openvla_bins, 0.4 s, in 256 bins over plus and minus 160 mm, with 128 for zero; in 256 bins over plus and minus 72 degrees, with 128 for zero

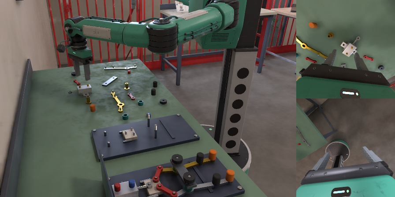R -86 -576 1633, 1 88 47, 3 -47 88, 110. L -281 -100 1138, 1 88 47, -74 -31 60, 60. Base. Camera 1397, 0 -88 -47

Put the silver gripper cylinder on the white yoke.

128 128 128 128 128 128 255 120 139 148 128 162 146 139 128 128 128
